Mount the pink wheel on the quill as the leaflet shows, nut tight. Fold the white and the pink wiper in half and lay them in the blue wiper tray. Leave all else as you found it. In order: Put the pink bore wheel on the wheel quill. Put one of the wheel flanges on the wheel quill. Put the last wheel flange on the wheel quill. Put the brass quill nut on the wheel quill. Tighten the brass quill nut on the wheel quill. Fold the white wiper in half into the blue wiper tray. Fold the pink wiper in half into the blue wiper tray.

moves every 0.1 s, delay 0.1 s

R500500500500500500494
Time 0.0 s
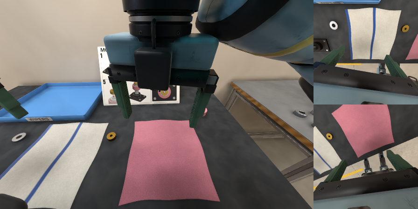C538 R498538285500600500598500482110e565518280 L400546298500600500598500482110e355517241

R504504507500502500500e506497498
R510510517501505500492e516491494
R517516527502509499500e522487491
R521520535503511499492e524486489
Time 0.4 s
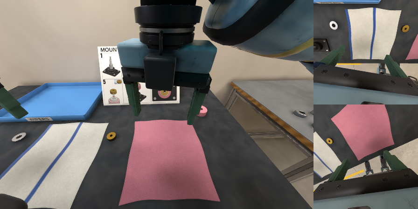C539 R501541290500600501597500477096e569517279 L400546298500600500598500482110e355517241

R523522540503512499500e522493491
R524522540503513499500e516504497
R524523540504513499500e512511501
R524523540504513499500
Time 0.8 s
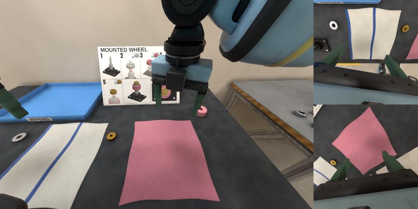C538 R511551307503600505591499459088e577514276 L400546298500600500598500482110e355517241

R525522539503513499500
R525522539503513498500
R525521538504512498500
R527520537504513498500
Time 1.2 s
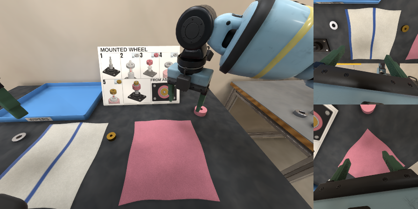C538 R522561324506599508581500441088e580520277 L400546298500600500598500482110e355517241

R531517534502512499500e505507500
R535513529499510501500
R537513527500509500500
R537517528502509498500
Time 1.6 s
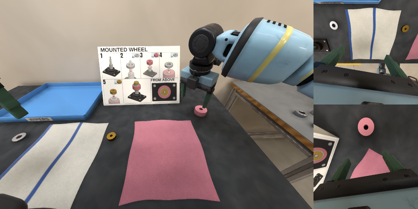C538 R537568339508599508570500428088e582524278 L400546298500600500598500482110e355517241

R532517525504508496500
R527514520505507495500
R518508511504504496500
R508502504
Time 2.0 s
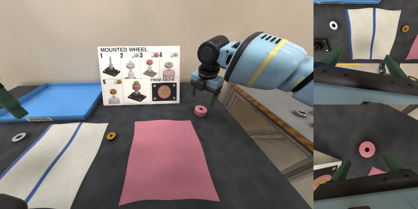C539 R550575348515598512561500421088e584529278 L400546298500600500598500482110e355517241

R501500501
R499500500500500499500
hold
R500500500500500500496
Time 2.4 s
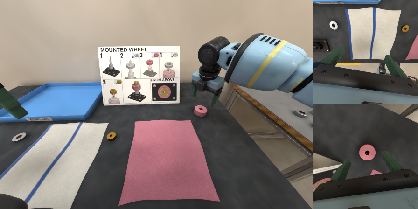C538 R551575349516598512561500421088e584529278 L400546298500600500598500482110e355517241

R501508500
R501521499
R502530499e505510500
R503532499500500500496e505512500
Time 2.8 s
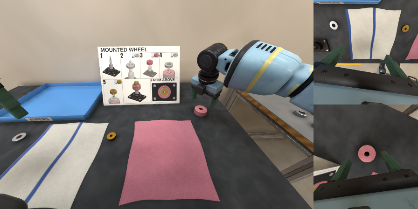C538 R551581349516598512561500420084e585531279 L400546298500600500598500482110e355517241

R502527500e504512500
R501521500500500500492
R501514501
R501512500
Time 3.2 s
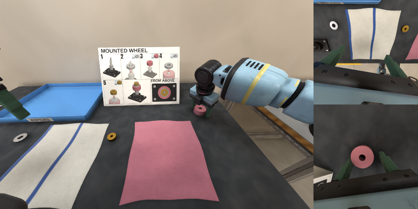C538 R552593349517598513561500420072e587537279 L400547298500600500598500482110e355517241

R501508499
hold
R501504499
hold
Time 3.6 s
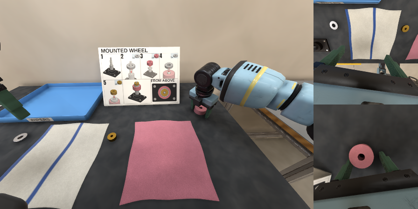C538 R552594349517598513561500421072e587538279 L400547298500600500598500482110e355517241

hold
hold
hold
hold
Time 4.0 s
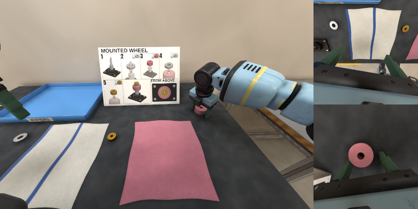C538 R552594349517598513561500421072e586538279 L400547298500600500598500482110e355517241

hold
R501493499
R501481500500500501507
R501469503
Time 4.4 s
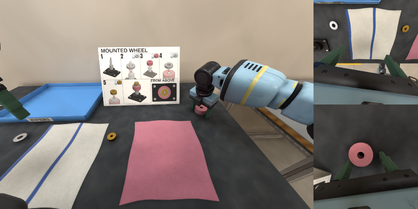C539 R552592349517598512561500421072e586538279 L400547298500600500598500482110e355517241

R500467504500500500515
R499469506
R500473508
R501484505
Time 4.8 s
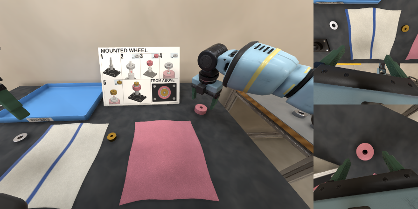C538 R553578351516598512561500421088e584532279 L400547298500600500598500482110e355517241

hold
hold
hold
R501513501500500500497e502502499
R502526501500500500494
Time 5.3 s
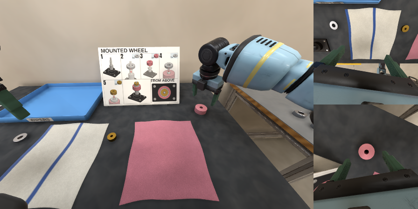C538 R553576352516598512561500421088e582531279 L400547298500600500598500482110e355517241

R503532501
R503531501
R503526501
R502518501500500500490
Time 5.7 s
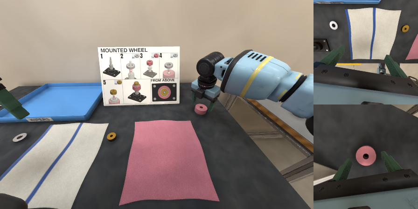C539 R554588352516598512561500421082e584536280 L400547298500600500598500482110e355517241

R501512501
R500509501
R500505500
R500504500
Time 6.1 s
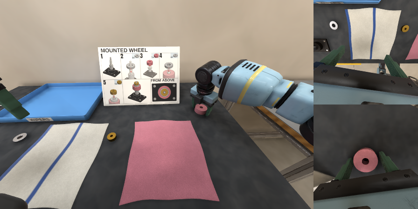C538 R554594353516598512561500421072e584539280 L400547298500600500598500482110e355517241

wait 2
R500504500500500500460
R500504500500500500460
R500504500500500500460
R500504500500500500460
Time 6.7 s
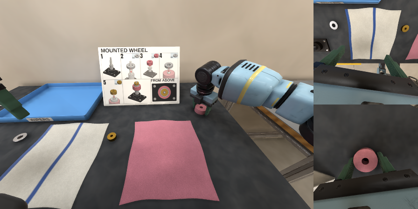C538 R554594353517598512561500421056e584539280 L400547298500600500598500482110e355517241

R500504500500500500490
R500504500500500500490
R500499500500500501490
R499490500
R498477499
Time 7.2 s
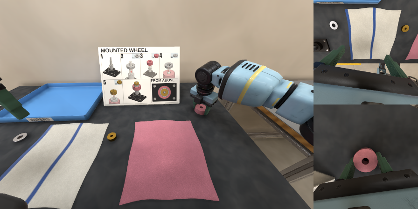C538 R554594353516598512561500421056e584539280 L400547298500600500598500482110e355517241

R497466498e497481499
R497464497e496480499
R497469498e495482499
R498480499e496490500
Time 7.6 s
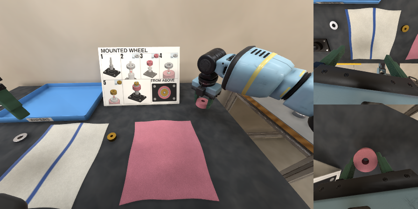C538 R553582352516598512561500421056e584533279 L400547298500600500598500482110e355517241

R499491499500500499500e498496500
R500498500
hold
hold
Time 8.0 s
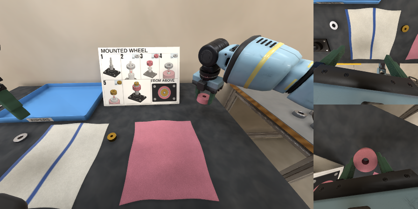C538 R553576352517598513561500421056e583530279 L400547298500600500598500482110e355517241

hold
R500499500
R499494500e500505501 L500495500e501493498
R499485500e499508502 L500487499e502482495
R500478500501500500500e497505502 L500480499501500500500e503474493
